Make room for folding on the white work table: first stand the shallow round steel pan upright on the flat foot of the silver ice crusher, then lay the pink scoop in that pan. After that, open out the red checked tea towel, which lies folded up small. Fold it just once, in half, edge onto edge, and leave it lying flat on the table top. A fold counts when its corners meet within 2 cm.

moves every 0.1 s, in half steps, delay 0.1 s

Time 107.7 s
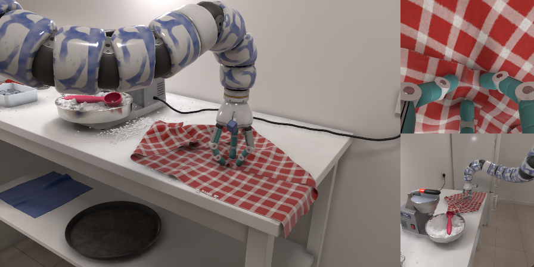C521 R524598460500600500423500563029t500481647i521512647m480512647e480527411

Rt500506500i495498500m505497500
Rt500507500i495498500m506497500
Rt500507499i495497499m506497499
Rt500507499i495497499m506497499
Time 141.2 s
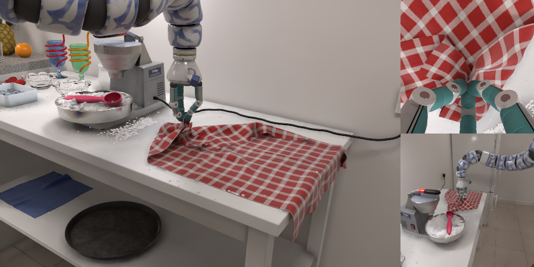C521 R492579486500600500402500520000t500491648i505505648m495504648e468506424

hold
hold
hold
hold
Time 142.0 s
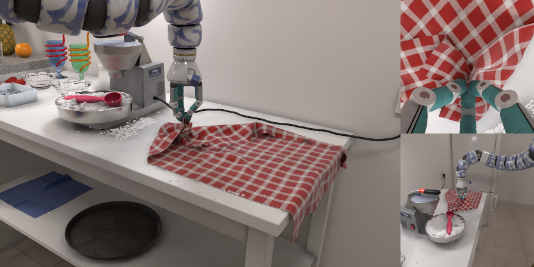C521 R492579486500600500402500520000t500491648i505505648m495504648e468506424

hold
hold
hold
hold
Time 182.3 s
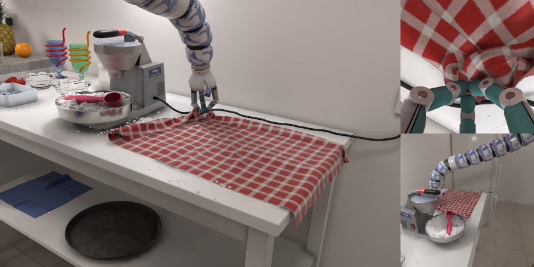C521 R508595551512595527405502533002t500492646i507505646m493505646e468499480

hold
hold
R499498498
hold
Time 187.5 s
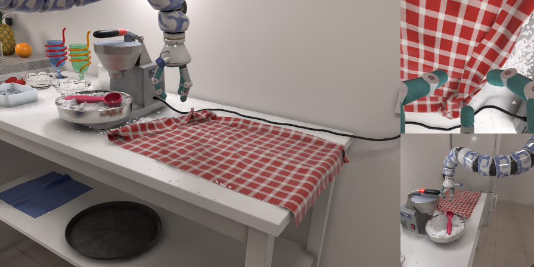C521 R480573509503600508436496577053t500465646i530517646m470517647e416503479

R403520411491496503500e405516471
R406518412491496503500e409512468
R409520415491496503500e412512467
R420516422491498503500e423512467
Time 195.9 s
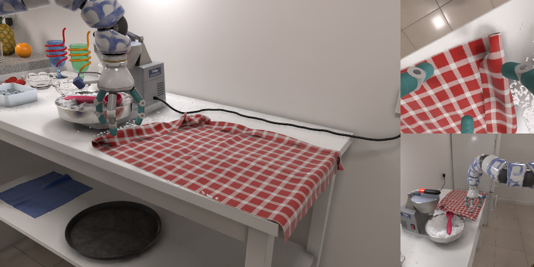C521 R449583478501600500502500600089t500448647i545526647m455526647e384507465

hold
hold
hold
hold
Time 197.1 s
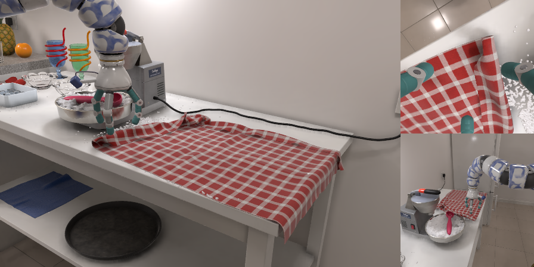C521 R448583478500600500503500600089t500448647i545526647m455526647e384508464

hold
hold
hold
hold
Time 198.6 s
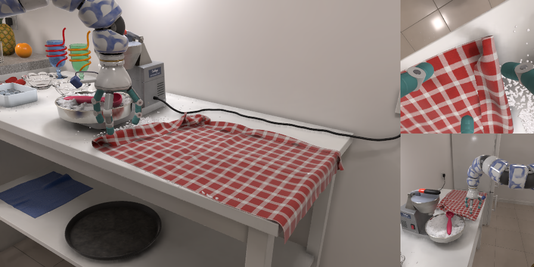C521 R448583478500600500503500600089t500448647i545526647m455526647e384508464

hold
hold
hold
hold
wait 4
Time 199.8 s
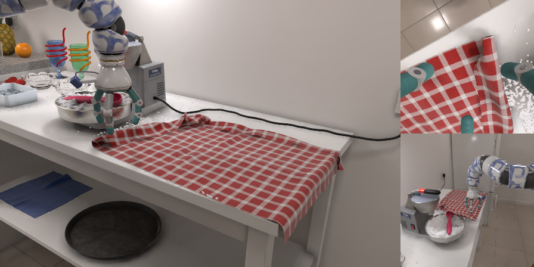C521 R449583479500600500502500600077t500454647i541524647m460523647e384509465

R512524515500488500500t500512500i489494500m511494500
R513524514500488500500t500512500i489494500m511494500
R513524514500488500500t500512500i489494500m511494500
R512526511500488500500t500512500i489494500m511493500
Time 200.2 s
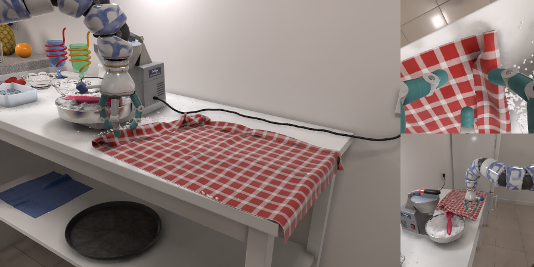C521 R451588481500600500495500600048t500470647i528516647m472516647e388512465

R510530509502488499500t500512500i489493500m511493500
R505534507t500504499i494496498m506496498
R501534504t500515493i481489490m519489490
R499534503t500504498i494497497m506497497
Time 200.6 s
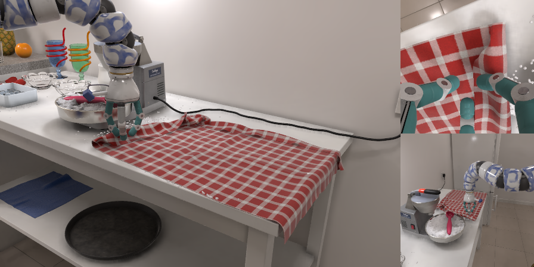C521 R453594483500600500489500599016t500484645i514508644m487507644e390515465

R498532501t500511495i487492493m514492493e504510499
R496524501t500494504i506504505m493504505
Rt500501500i498499500m502499500
Rt500494504i507505505m492505505
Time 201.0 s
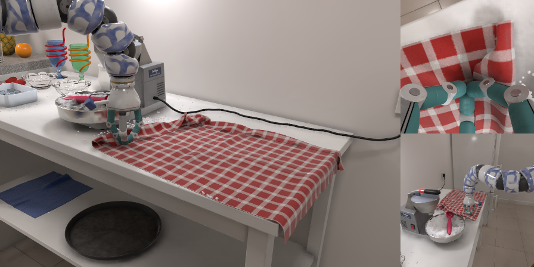C521 R453598483500600500489500599006t500487644i509505643m491505643e390517464

Rt500496502
hold
Rt500497501i504502502
Rt500488501i513507502m490506501
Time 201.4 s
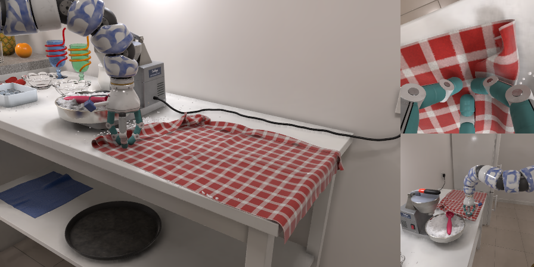C521 R453598483501600500489500599014t500484646i512507645m487508646e390517464

Rt500473500i526515501m477514500
R495502498t500461498i538522498m465520497
R493502498t500465497i536521497m467519496
Rt500486499i529516496m485509499
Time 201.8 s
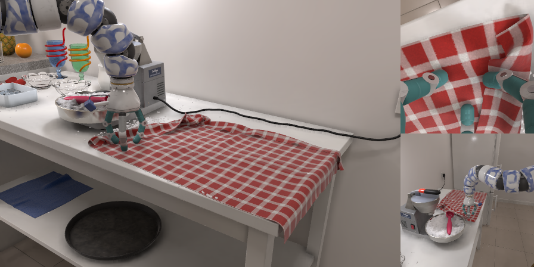C521 R453598483500600501489499599076t500451646i537522646m461523646e390517464

R492500501t500504501m501499501
Rt500510502i502501500m507496502
R494498500t500503501i495497503m503498501
R494500500t500516499i472484502m520488498
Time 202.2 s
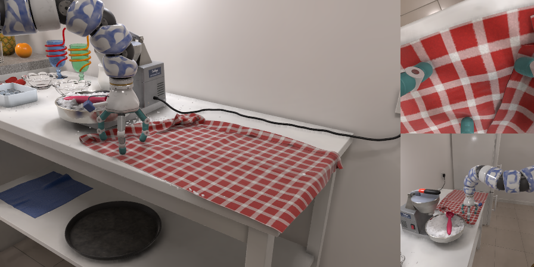C521 R452598483501600500489500599095t500449646i555532644m455526646e389517464

R492500501t500529494i457475493m536479489
Rt500536489i452472484m542476481
R494500500t500493502i504502502m490506503
Rt500475506i525514508m471517510
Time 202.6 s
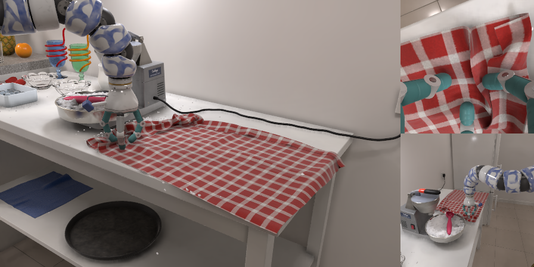C521 R452598483500600500489500599013t500480639i512507636m491505635e389517464

R494498500
Rt500487501
R494502500t500493500i506504500m493504500
R494502500i504503500
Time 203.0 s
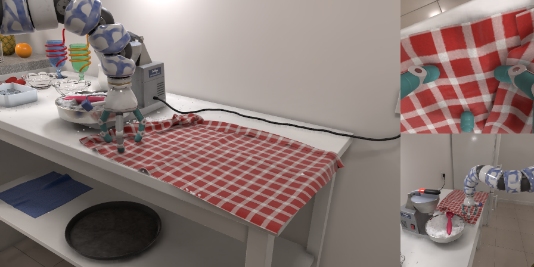C521 R451598483500600500489500599076t500453647i540523647m460523647e388516464

Ri504503500
R494502500t500501500m497502500
Rt500502500
R494500500
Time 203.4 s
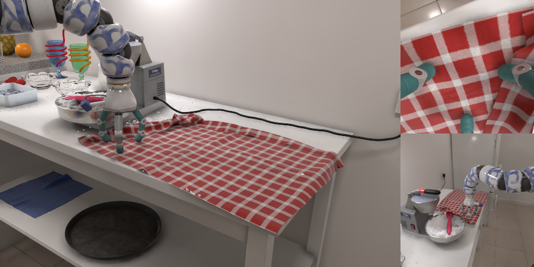C521 R451598483500600501489499599083t500450647i542525646m457524646e388516464

Rm499501500
Rt500501500m500501500
Ri502500501
hold
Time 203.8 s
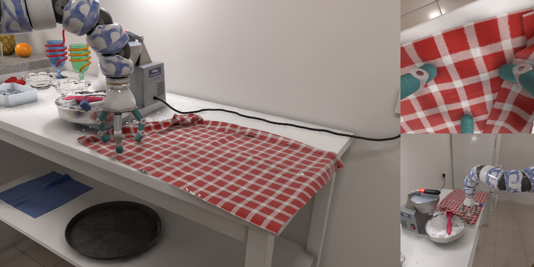C521 R450598483500600501489499599083t500452647i542525646m457525646e387516464

Ri501500501m501500500
Rm501499500
R497502499i501499500
R497504499m501499500
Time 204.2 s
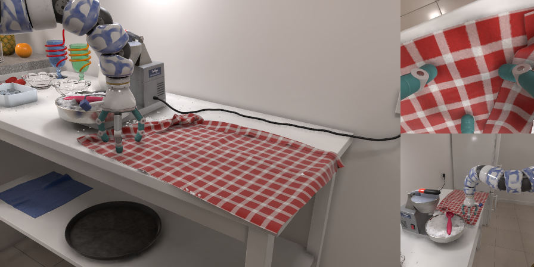C521 R450598483500600501489499599082t500452647i542525647m458525646e388516464

R497506499500500500500i501499500
hold
Rm501499500
hold
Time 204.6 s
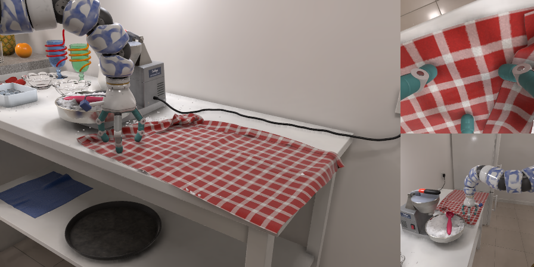C521 R450598483500600501489499599082t500452646i542525646m458525646e388516464

Ri500499500
hold
Ri500498501
Rt500486500i512505500m490505500
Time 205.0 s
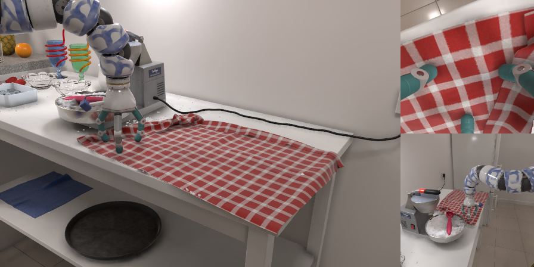C521 R450598483500600501489499599082t500452646i542525646m458525646e388516464

R499506498t500470499i525513499m476513500
Rt500460495i536520496m466519497
Rt500468495i535520493m465520494
Rt500487497i515508497m476514492
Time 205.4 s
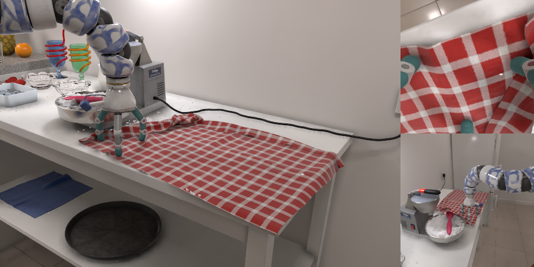C521 R450598483500600501489499599142t500417645i571540646m432539647e388517464

Rt500503502i497499502m490506495
Rt500509503i490495504m508496503
Rt500507503i490495503m512493506
Rt500506502i492496502m511494504
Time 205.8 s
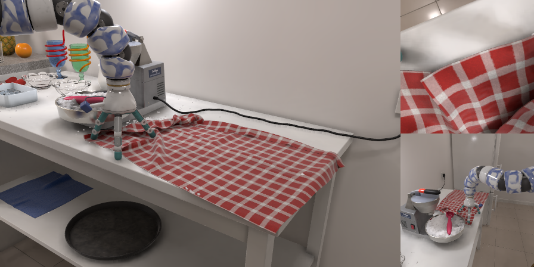C521 R450599483500600501489499599142t500416645i575543645m422545644e388517464

Rt500504502i493496502m506497502
R499500498t500504501
Rt500503501i495498502m504498502
Ri496498502
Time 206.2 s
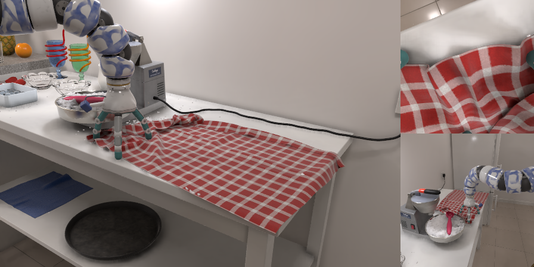C521 R451599483500600501489499599142t500419647i570540646m428541646e388516464

R500502500
hold
R501502497
Rt500501500i497499502m503498501
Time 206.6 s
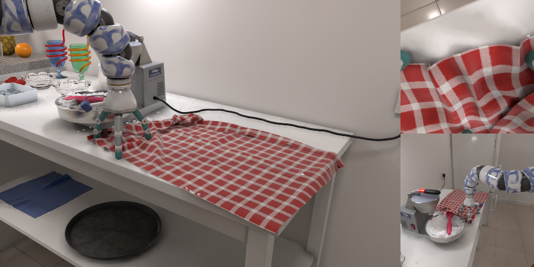C521 R451598483500600501489499599142t500420647i569540646m430541647e388517464

R501502497498500501500
Rt500499500i498499502
R499504498
R499504498
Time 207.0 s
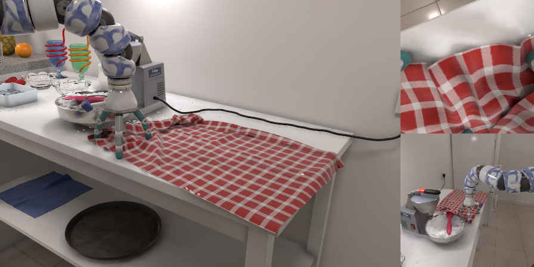C521 R451598483499600501489499599142t500420647i570541647m431541647e389517464

Rm501498501
R501504497t500499500i497498501
hold
Ri497498500m500497501
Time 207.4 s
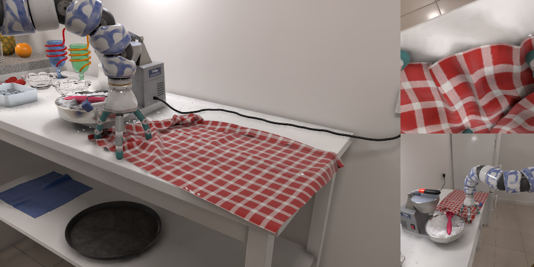C521 R451598483499600501489499599142t500419647i570541647m431541647e389517464

R501504497
hold
Ri498498501
R501502497
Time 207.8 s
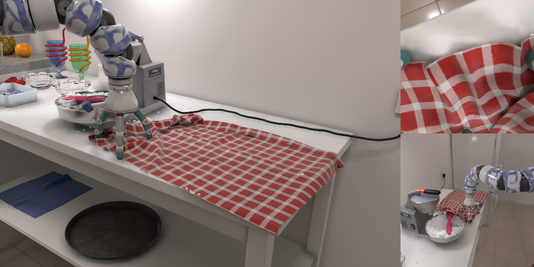C521 R452598483500600501489499599142t500419647i569540646m430540647e389517464

hold
Ri499498501
hold
Rm502498501
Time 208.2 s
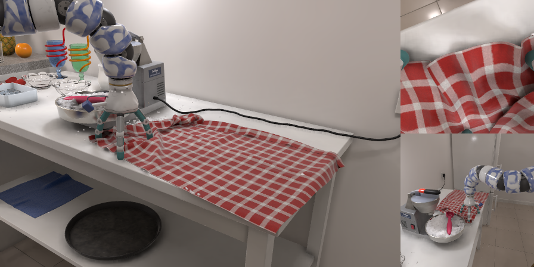C521 R452598483500600501489499599142t500419647i570540647m430540647e390517464

Ri498499501
hold
R497504499t500500499
Ri499499501
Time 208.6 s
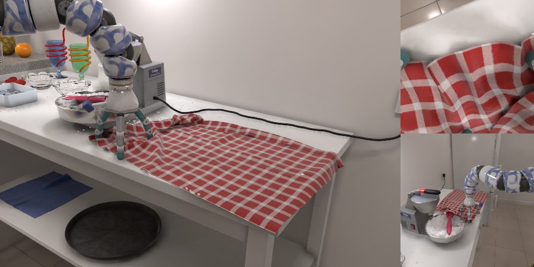C521 R452598482500600501489499599142t500419647i570540647m430540647e390517464

hold
hold
Rt500500501
hold
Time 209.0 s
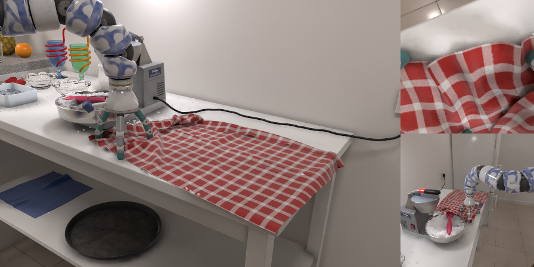C521 R452598482499600501489499599142t500419646i570540647m430540647e390517464

hold
hold
hold
hold
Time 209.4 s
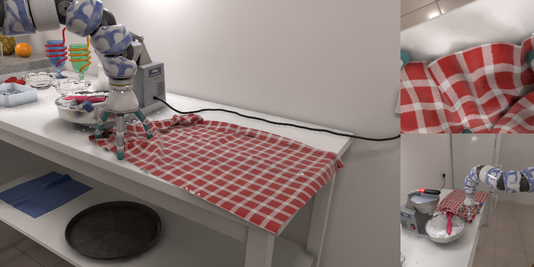C521 R452598482499600501489499599142t500419647i570540647m430540647e390517464

hold
Ri499499500m503498501
Rt500501500
hold
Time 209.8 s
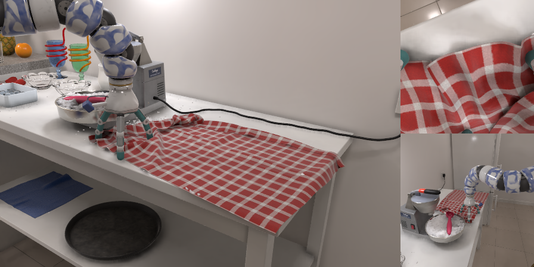C521 R452598482499600501489499599142t500419647i570540647m430540646e390517464

hold
hold
hold
hold
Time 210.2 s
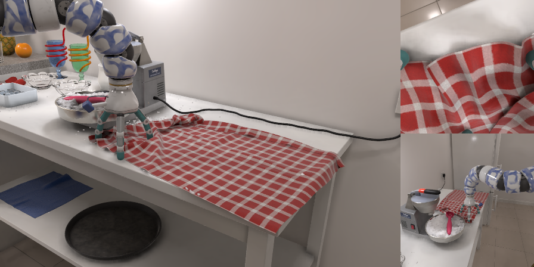C521 R452599482500600501489499599142t500419647i570540646m430541646e390517464

hold
Ri499499501
hold
hold
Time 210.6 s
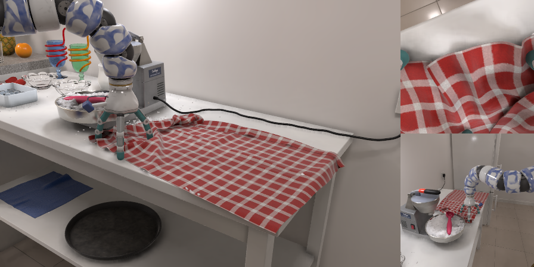C521 R452599482500600501489499599142t500419647i570541646m430541646e390517464

hold
hold
hold
hold
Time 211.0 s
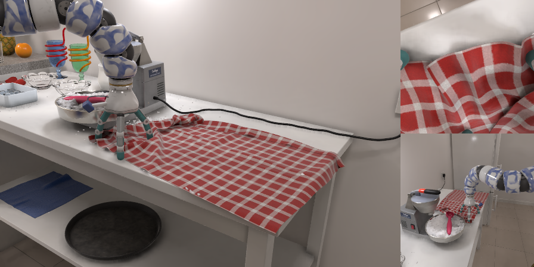C521 R452598482499600501489499599142t500419647i570541647m430541646e390517464

hold
Rm503497502
hold
hold
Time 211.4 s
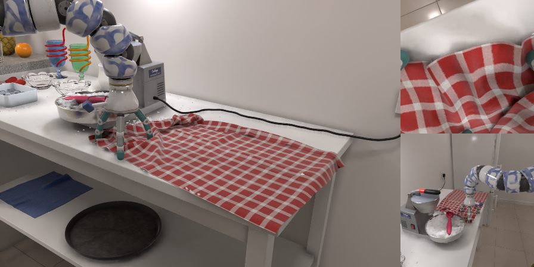C521 R452598482499600501489499599142t500419647i570541647m430541646e390517464

hold
hold
hold
hold
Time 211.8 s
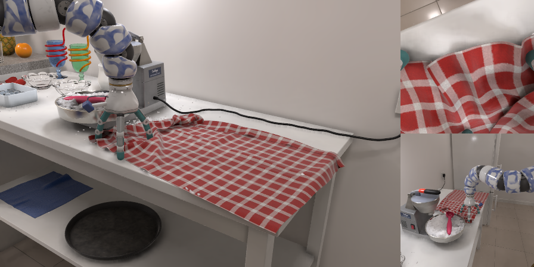C521 R452598482500600501489499599142t500419647i570540647m430541647e390517464

hold
hold
hold
hold
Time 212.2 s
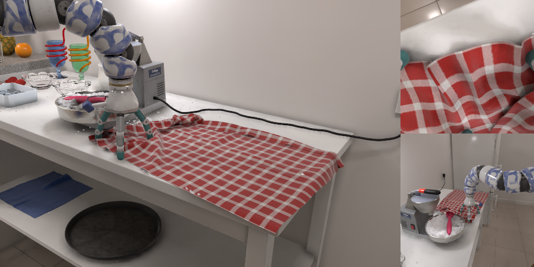C521 R452598482500600501489499599142t500419647i570541647m430541647e390517464

R500482500t500504500i496498500m505497501
R502462499t500512500i490494500m511494500
R507440502499496498500t500512500i490494500
R514430504499490498500t500509500i491495500m508496499e505470515
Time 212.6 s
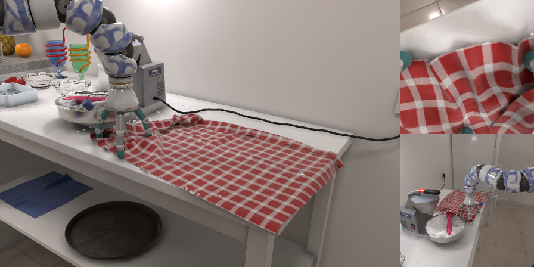C521 R452595482499600500489499599128t500428647i563536647m438536648e389515464

R521438505499480498500t500506499i491495499m508495499e516476516
R528452507497470499500t500505500i491495500m508495500e527478522
R535464509499460498500t500505500i496498500m504498500e531478523
R537468508500456500500e537484521
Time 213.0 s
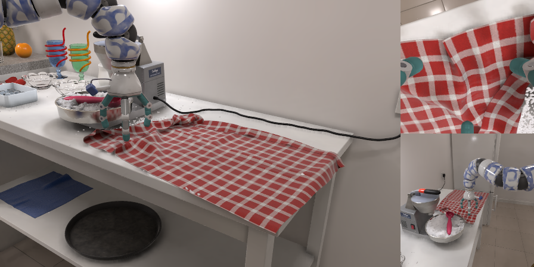C521 R457585483501600500474500597106t500437647i552530647m448530647e392511467

R538470506500454500500t500510501i481489499m519489499e541492515
R538470506500454500500t500501500i498499500m502499500e541490515
R537470508500454500500t500501500e538482519
R537468508500456500500t500499499e541480520
